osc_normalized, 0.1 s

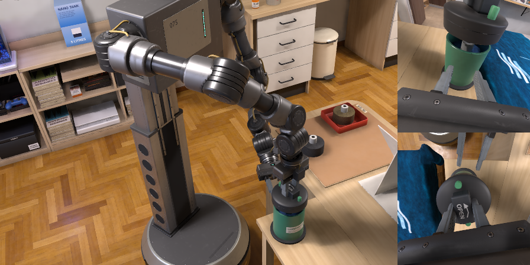R 569 -71 936, 0 0 -100, 26 97 0, 32. L 508 -22 831, 72 -59 -37, -63 -77 0, 42. Base. Camera 1030 -922 1951, -55 56 -62, 76 64 -10

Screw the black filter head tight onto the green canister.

[0.001, 0.000, -0.004, 0.000, 0.000, 0.000, 0.64, 0.000, 0.000, 0.000, 0.000, 0.000, 0.000, 0.23, 0.000, 0.000, 0.000]
